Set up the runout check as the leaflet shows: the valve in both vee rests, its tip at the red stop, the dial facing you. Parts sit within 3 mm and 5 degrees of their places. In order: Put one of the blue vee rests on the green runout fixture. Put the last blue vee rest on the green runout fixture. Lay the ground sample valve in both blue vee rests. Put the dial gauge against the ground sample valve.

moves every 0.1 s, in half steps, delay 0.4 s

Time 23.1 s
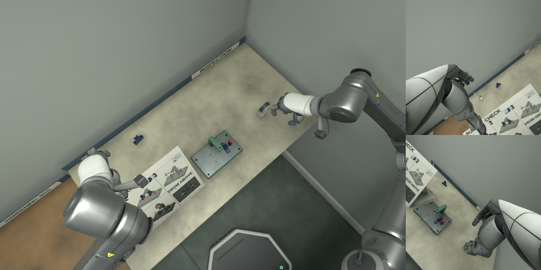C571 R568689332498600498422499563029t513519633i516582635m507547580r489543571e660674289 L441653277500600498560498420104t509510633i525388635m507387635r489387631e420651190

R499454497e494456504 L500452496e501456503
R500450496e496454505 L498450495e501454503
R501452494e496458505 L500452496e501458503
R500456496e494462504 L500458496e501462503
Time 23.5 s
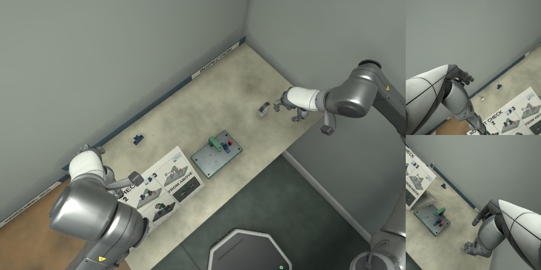C571 R568681332498600498422499563029t513519633i516582635m507547580r489543571e660665289 L441645278500600498560498420104t509510633i525388635m507387635r489387631e419642190

R499456497e494460504 L500456496e501460503
R501456498e494460504 L500456496e501458503
R500460496e496462503 L500460496e499460502
R500468496e496466503 L500468496e499468502
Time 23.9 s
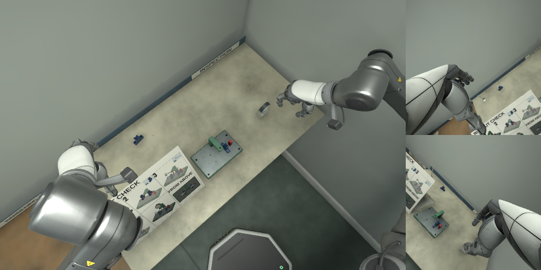C571 R568671332498600498422499563029t513519633i516582635m507547580r489543571e660655289 L441635277500600498560498420104t509510633i525388635m507387635r489387631e420633190

R500476496e496476503 L498478495e499478502
R500484496 L497486496
L499492497
hold
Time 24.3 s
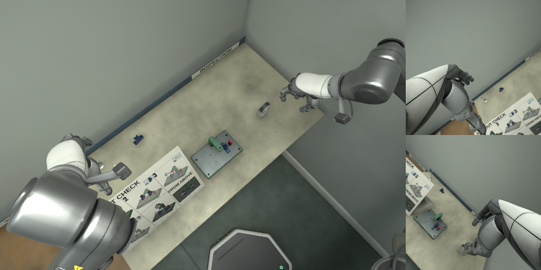C571 R568664332498600498422499563029t513519633i516582635m507547580r489543571e661647289 L441628277500600498560498420104t509510633i525388635m507387635r489387631e419624190

hold
hold
hold
B501500500
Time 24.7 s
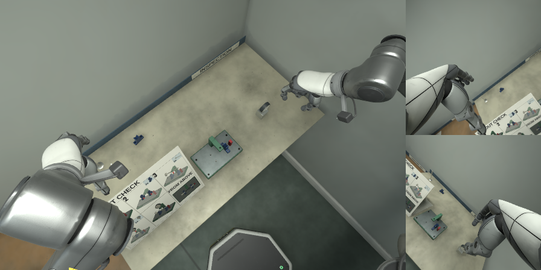C571 R568662332498600498422499563029t513519633i516582635m507547580r489543571e661645289 L441626278500600498560498420104t509510633i525388635m507387635r489387631e419623190

B505500500
B513500500
B522500500
B530500500
B537500500
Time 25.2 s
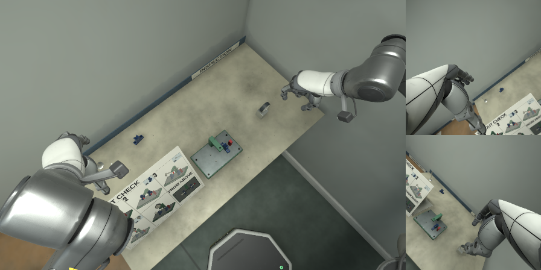C571 R568662332498600498422499563029t513519633i516582635m507547580r489543571e660645289 L441626278500600498560498420104t509510633i525388635m507387635r489387631e419623191

B543500500
B547500500
B549500500
B550500500
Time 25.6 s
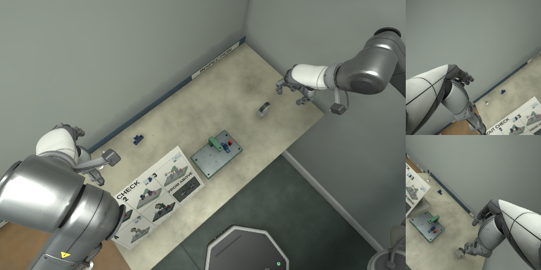C571 R562662340498600498422499563029t513519633i516582635m507547580r489543571e653645299 L435626286500600498560498420104t509510633i525388635m507387635r489387631e412623201

B550500500
B548500500
B545500501
B540500501
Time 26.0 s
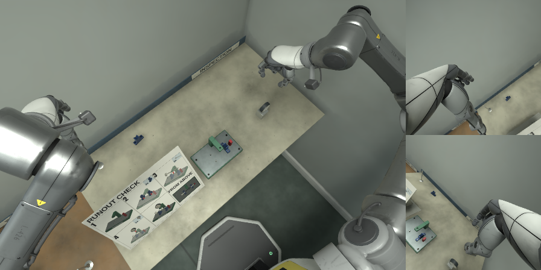C571 R550662356498600498422499563029t513519633i516582635m507547580r489543571e641645316 L423626302500600498560498420104t509510633i525388635m507387635r489387631e400623217

B533500500
B526500500
B518500500
B510500500
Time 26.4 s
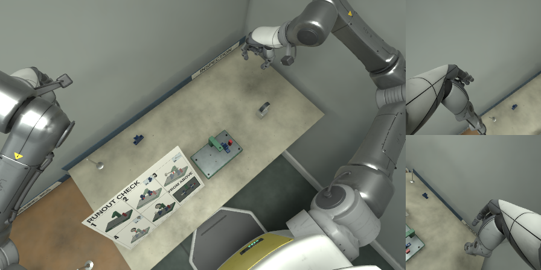C571 R537663374498600498422500563029t513519633i516582635m507547580r489543571e630645331 L410626320501600498560498420104t509510633i525388635m507387635r489387631e389623232

hold
hold
hold
hold
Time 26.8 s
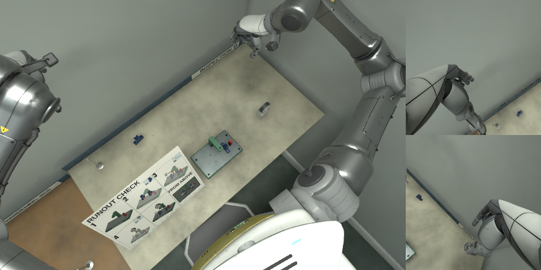C571 R532662381498600498422500563029t513519633i516582635m507547580r489543571e625645337 L405626326501600498560498420104t509510633i525388635m507387635r489387631e384622239

hold
hold
Li498500500m499509500r500503500
Li496500500m498532493r499527500
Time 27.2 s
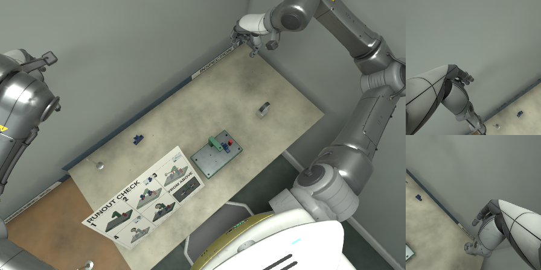C571 R533662380498600498422499563029t513519633i516582635m507547580r489543571e625645338 L405626326500600498560498420104t509510633i525388635m507387635r489387631e384623239

Li493500500m499556471r499558481
Li493500500m501551453r500563454
Lm502531455r501538446
Lr502513463
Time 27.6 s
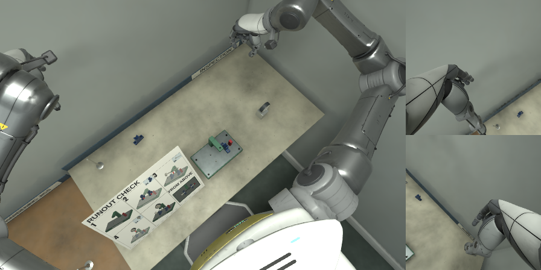C571 R532662381498600498422500563029t513519633i516582635m507547580r489543571e625645338 L405626326501600498560498420104t509510633i524387635m506393635r489389631e384623239

Lm500503490r501502486
Lr501501493
Lt500497501i500506502
L502510496500506500500t501493501i500510502r500499497e495498491
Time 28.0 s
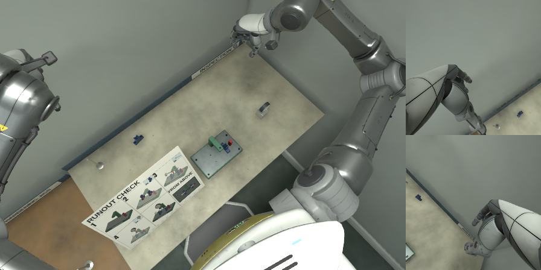C571 R532662381498600498422499563029t513519633i516582635m507547580r489543571e625645338 L405626326500600498560498420074t509510633i516388634m506452584r489456578e384623239

L503528499500512500500t501490501i500512501e490500480
L503548504500520500500t502489500i500511500
L504564506500526500500t502491499i500509499
L506570510501530498500t501491500i500509500
